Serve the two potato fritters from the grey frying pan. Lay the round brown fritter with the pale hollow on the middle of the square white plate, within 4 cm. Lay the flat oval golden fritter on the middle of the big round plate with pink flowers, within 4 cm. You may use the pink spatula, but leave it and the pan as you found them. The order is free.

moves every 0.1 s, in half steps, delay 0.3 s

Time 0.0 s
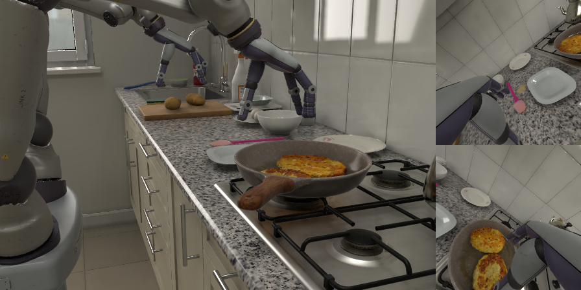C515 R529543464501600500596499527106t516488636i528615637m506616638r482616634 L475540565499600500404499472105t517512636i528385637m506384638r482384634

hold
Rt500498500i500503499m500501500
Rt500491496i501512494m500507496r500503498
Rt499482491i502519489m500517490r499508495
Rt502477485i503524481m500524483r498517489
Rt504481484m500521482r497524482
Rt502489489i501508491r498516486
Rt498496495i500504495m500505494
Rm500502498r499505495
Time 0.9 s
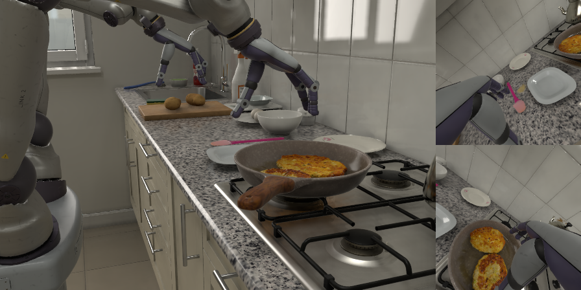C515 R529543464501600500596499527106t518463621i531641619m505640621r480634622 L475540565499600500404499472105t517512636i528385637m506384638r482384634

Ri500500499m500499500r500503498
R500504500500504500500i500499501m500499501
R502510498500512500500
R504514498500518500500m500501500r500497503
R504520500500522500500t500505504i500496502m500498501r501495505
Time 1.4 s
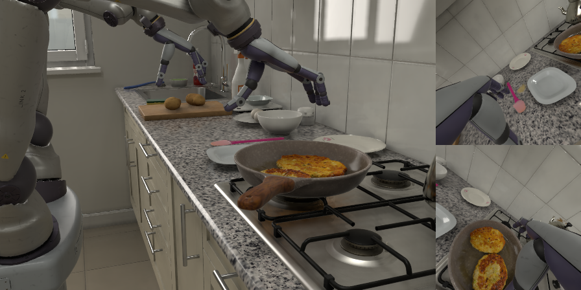C515 R529543464501600500596499527106t517459616i532644615m505645615r479644612 L475540565499600500404499472105t517512636i528385637m505384638r482384634

R504522500500524498500t500501500i500496503m500497503r500498502
R504522498500524498500t500504503i499495505m500495505r500497503
R504520498500524500500t500505504m500496505r500496504
R506522497500526500500i500496504m500495505
R506522497500524500500t500503504i499495505m500495505r501495504
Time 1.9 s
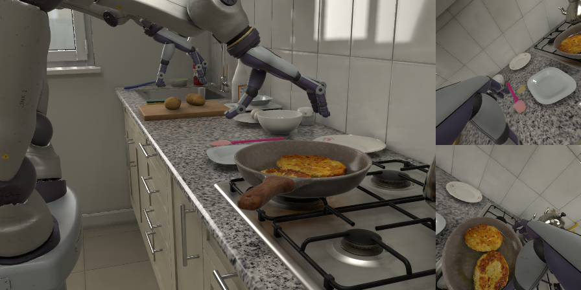C515 R530548464501600500600499508106t517462617i531640618m506642618r480640616 L475540565499600500404499472105t517512636i528385637m506384638r482384634

R504522498500524500500t500502503i499495504m500495504
R504520498498524500500t500503503i499495504m500494504r500495503
R504522498498526500500t500504503i500496503m500495503r500496503
R506522497500526498500t500504502i499495504m500495504r500496504
R506520497500524498500t500503501r500497503
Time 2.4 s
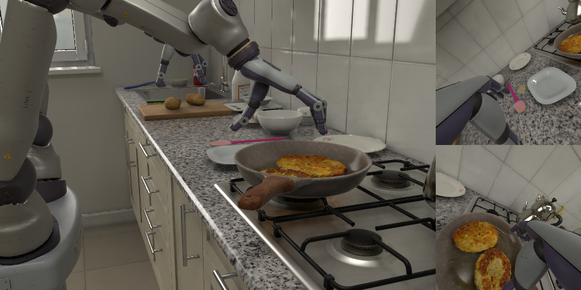C515 R531554463501600500598499482106t516468624i530632626m505633626r481633622 L475540565499600500404499472105t517512636i528385637m505384638r482384634

R504522498500524500500t500502501i499496503m500496503r500496503
R504524500500524500500t500502501i500496502m500496502r500496502
R504522500500524500500t500506504i499495503m500495503r500495503
R504522498500526500500i500497501m500499500r500495503
R504518498498522500500t500507503i500493503m500496501
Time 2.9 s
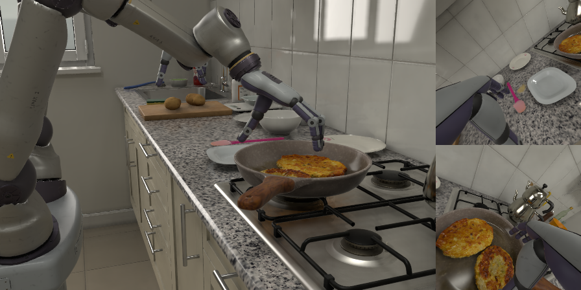C515 R532560462501600500592499461106t517473627i530626631m506627631r481627627 L475540565499600500404499472105t517512636i528385637m506384638r482384634

R504514500498516500500t500499500i500498502m500498502
R502508500500510500500t500502501i500500501
Rt500506502i500499500m500499500
Rt500520505i499490503m500494501
Rt501500500i500501500m500499500
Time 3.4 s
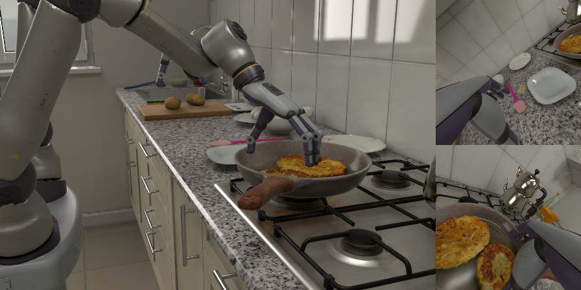C515 R533564462501600499583499444106t517479631i529620634m506622634r482622630 L475540565499600500404499472105t517512636i528385637m506384638r482384634

Rt500504501i500498501m500498501
R501512496t500491498i501506498m500503500
R501532492500502500500
R501542492
R501540492
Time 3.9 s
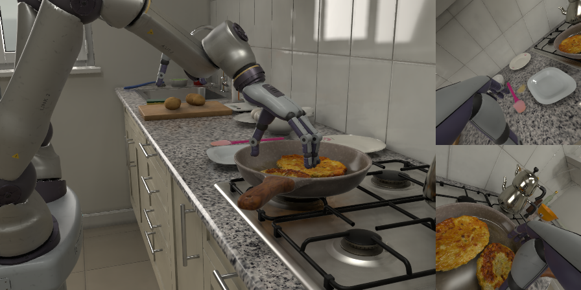C515 R534566462501600499582499443106t517488634i529617635m505619635r482622630 L475540565499600500404499472105t517512636i528385637m506384638r482384634

R501536496
R500532498t500499500
R500520500
hold
Rr500501500
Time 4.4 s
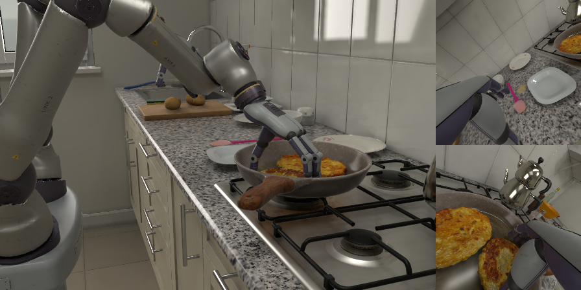C515 R534575460501600499582499442106t517482633i529621634m506621635r482622630 L475540565499600500404499472105t517512636i528385637m506384638r482384634

Rt500501500i500499500
Rt500507503i499494503m500494503r501495503
Rt500512504i499489504m500489503r501490503
Ri499490503m500489502r501488503
Rt500502501i500501500m500501500r500496501
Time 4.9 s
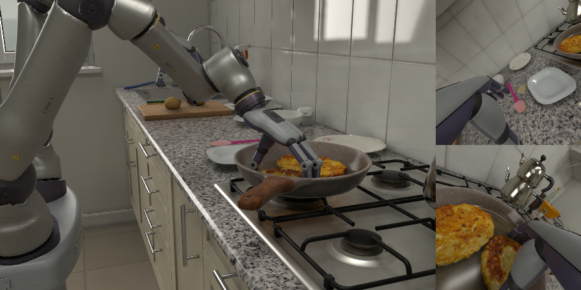C515 R534577460501600499582498443106t517484634i529617636m505618636r482620632 L475540565499600500404499472105t517512636i528385637m506384638r482384634

Rt500512503i500497501m500497501r500499500
Rt500520505i499491503m500494502r500499500
Rt500521504m500492502
R500506498t500524504i499486503m500488501r500496500
Rt500523504r501494500
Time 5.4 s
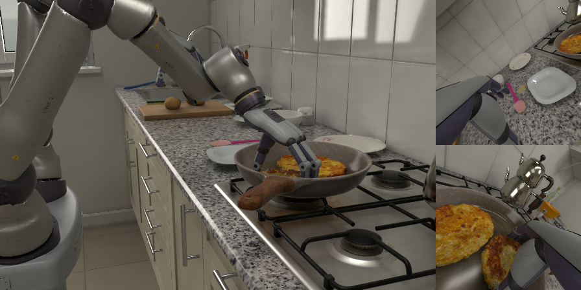C515 R534576460501600499582499442106t517488636i528613637m506616637r483612634 L475540565499600500404499472105t517512636i528385637m506384638r482384634

Rt500522504
R498502500t500521504m500490501
R498494500t500520504m500491501
R500484500i499490502
R500476500t500518503i499492501m500493500
R496464502
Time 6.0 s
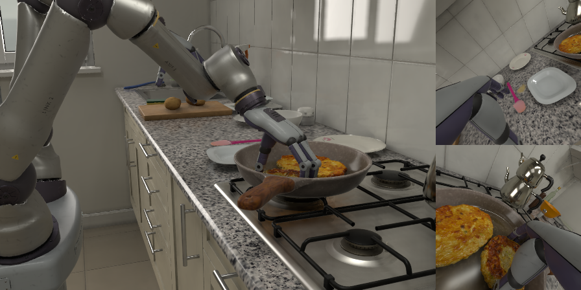C515 R534576460501600500582499442103t517491637i528609638m505612638r483609633 L475540565499600500404499472105t517512636i528385637m505384638r482384634

R493448507500496500500i500492502
R491436509500488500500r500498500
R489432509500478500500
R489438509500474500500
R491452509500478500500m500493501
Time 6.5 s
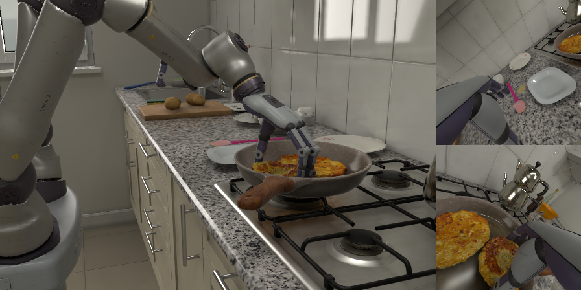C515 R533566461501600500583499444099t517495638i528609639m506611637r483607633 L475540565499600500404499472105t517512636i528385637m506384638r482384634

R495468507500486500500
R498486502500494500500
hold
hold
R496500521500496500500
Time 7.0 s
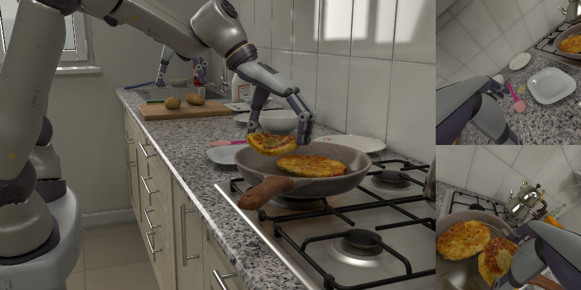C515 R530553463501600499592499460098t517496638i528608639m506611638r483606633 L475540565499600500404499472105t517512636i528385637m506384638r482384634

R491500543500492500500
R486500566500488500500
R482498583500484500500
R479498595500482502500
R481500595500482502500
